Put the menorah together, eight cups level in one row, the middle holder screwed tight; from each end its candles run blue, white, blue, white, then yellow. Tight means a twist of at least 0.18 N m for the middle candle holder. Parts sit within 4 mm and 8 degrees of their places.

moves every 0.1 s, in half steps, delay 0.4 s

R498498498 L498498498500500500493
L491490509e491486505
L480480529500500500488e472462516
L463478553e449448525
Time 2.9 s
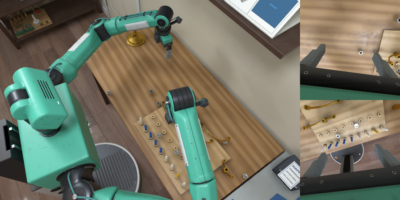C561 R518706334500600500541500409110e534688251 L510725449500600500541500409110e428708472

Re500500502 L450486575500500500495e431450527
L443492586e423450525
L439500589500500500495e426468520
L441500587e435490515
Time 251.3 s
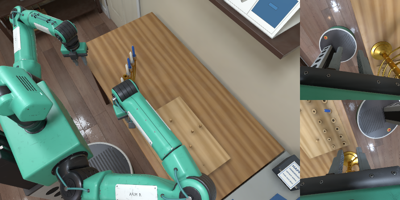C561 R476714340500600500408500462029e524664260 L406720425500600500600500503034e332689475

R562546423500494498500e462564394
R567546428500494498495e456562401
R572544432500494500500e450554412
R574544436500494500500
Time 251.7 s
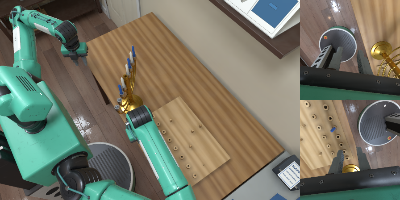C561 R488725321499600499410499457032e520679235 L406720425500600500600500503034e332689475

R577544439500496498500
R577546443500496498500
R577548445500494498500
R575550445500494498500
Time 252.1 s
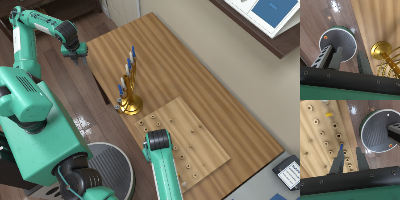C561 R504735306499600500412499453027e509692214 L406720425500600500600500503034e332690475

R572552448500494498500
R555550460500496498500
R537542473500496498500
R518522487
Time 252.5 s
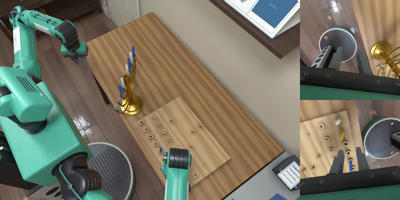C561 R521747294499600500414499450027e500699204 L406720425500600500600500503034e332690475

hold
hold
R498498500
hold
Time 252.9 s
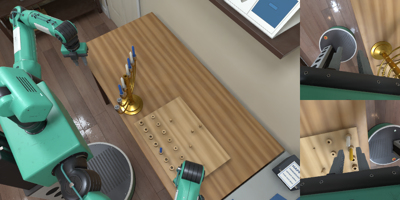C561 R530756287499600500415499447027e496701200 L406720425500600500600500503034e332690475

hold
R498498502
R496498503
hold
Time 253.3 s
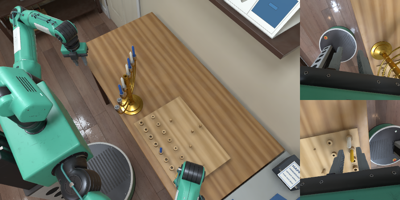C561 R530756287500600500415500447027e496701200 L406720425500600500600500503034e332690475

hold
hold
R498520500
R500542500
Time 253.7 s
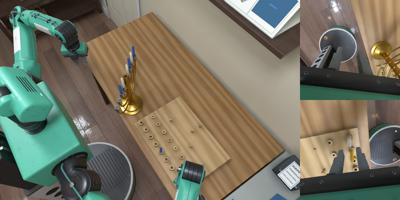C561 R530756287500600500415500447027e496701201 L406720425500600500600500503034e332690475

R502552498
R502552498
R500540498
R500526498
